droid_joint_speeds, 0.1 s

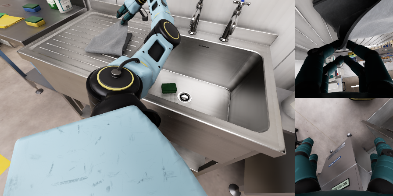R joints 145 54 -126 110 -59 91 136, 418 -242 1033, 0 0 -100, 0 100 0, 112, tips 19 -66 131, 19 66 131, -19 66 131, -19 -66 131. L joints 78 41 63 47 81 84 137, 205 814 996, -59 43 -69, -69 -71 15, 1, tips 17 9 132, 19 -9 132, -19 -5 132, -19 5 132. Torso joints 610. Camera 78 70 1301, 20 56 -80, 94 -34 0

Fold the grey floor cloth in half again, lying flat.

[0.00, -0.01, 0.00, 0.00, 0.00, 0.00, 0.00, 0.00, 0.000, 0.000, 0.000, 0.000, 0.000, 0.000, 0.000, 0.000, 0.000, 0.000, 0.000, 0.000, -0.03, 0.14, 0.06, -0.30, 0.04, -0.09, 0.21, 1.00, 0.000, 0.000, 0.000, 0.000, 0.000, 0.000, 0.000, 0.000, 0.000, 0.000, 0.000, 0.000, 0.000]
